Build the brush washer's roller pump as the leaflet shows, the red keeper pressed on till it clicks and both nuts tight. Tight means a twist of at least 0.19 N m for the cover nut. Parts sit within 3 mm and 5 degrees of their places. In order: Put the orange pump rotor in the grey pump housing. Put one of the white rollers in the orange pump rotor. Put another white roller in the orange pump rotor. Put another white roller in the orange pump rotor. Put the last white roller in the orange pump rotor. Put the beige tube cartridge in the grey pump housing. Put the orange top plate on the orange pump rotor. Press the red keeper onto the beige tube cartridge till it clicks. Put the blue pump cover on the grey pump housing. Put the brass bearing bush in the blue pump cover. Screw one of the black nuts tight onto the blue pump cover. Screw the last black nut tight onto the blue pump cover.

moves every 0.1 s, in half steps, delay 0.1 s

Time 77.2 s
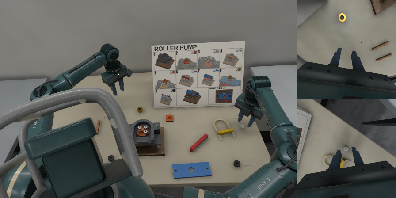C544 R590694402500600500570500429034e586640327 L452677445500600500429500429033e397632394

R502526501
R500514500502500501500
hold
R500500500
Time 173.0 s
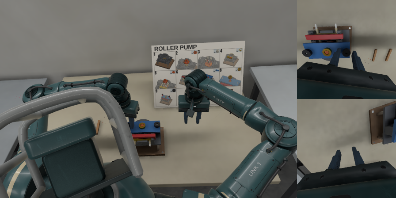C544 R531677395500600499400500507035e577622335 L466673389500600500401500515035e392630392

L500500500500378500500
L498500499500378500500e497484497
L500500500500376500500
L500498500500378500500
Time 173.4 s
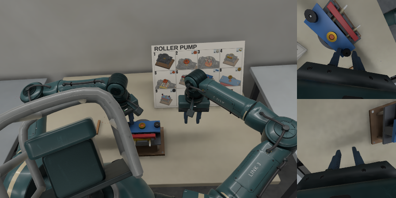C544 R531677395500600500400500507035e577622335 L466673389500600500426500433035e391627392

L500500500498378499500e500482496
L500500500498378499500
L500500500500378500500
L500500500500380500500e500482496
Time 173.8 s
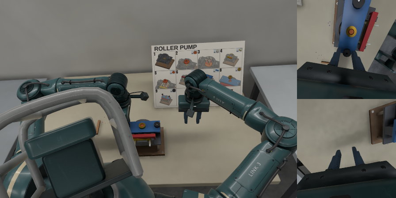C544 R531677395500600500400500507035e577622335 L466673389500600499518499402035e391623391

L501500498500378500500
L500500500500378500500
L500500500500380500500e500484496
L500500500500378500500
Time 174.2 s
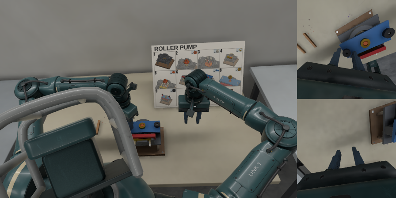C544 R531677395500600500400500507035e577622335 L466673389500600500582500443035e391620390

L500498500500378500500e498478493
L500500500498386499500
L500500500500430500500
L500500500500472500500
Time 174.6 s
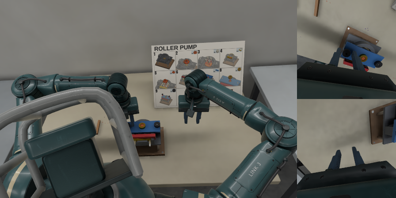C544 R531677395500600499400500507035e577622335 L466673389500600499594500533035e391616389

hold
hold
L500500500500512500482
L500500500501530498500
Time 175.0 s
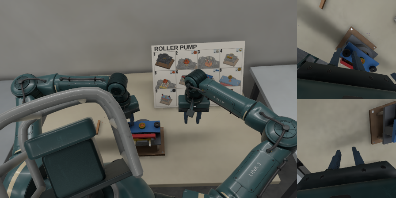C544 R531677395500600500400500507035e577622335 L466673389500600499593500538035e391616389

L500500500501566498500
L500500500500600500500e500512504
L500500500500618500500
L500500500500620500500
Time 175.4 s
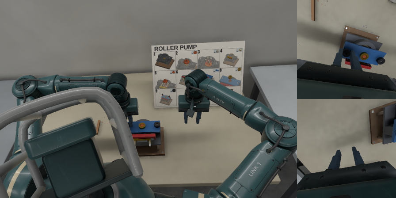C544 R531677395500600500400500507035e577622335 L466673389501600499600499494023e390618389

L500500500500620500500e500516504
L498500499502620501500
R500500500 L498500499502622501500
L497500501500622500500e503514503
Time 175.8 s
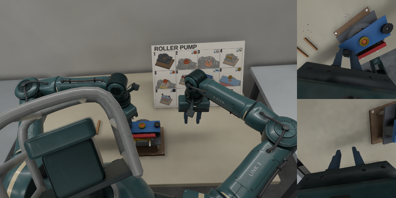C544 R531677395500600500400500507035e577622335 L466673389501600499559499419023e391622391

L497500501500620500500
L497500501502620501500
L497500501502620501500e503514503
L499500502502618501500
